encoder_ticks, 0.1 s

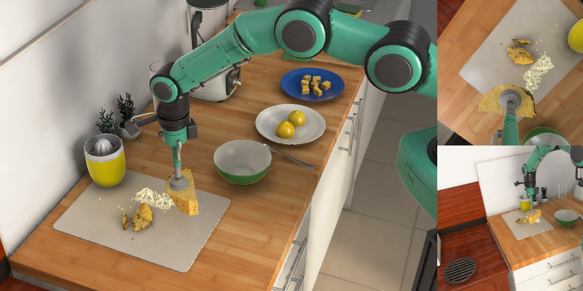R joints 44 67 -1 63 0 51 -44, 466 -395 115, 0 0 -100, 0 -100 0, 0. Torso joints 930. Camera 748 597 1014, -28 -74 -61, -93 38 -2
2551,2805,2040,2766,2047,2630,1546,0,930

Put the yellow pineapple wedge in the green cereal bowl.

2551,2814,2037,2756,2046,2635,1546,0,930
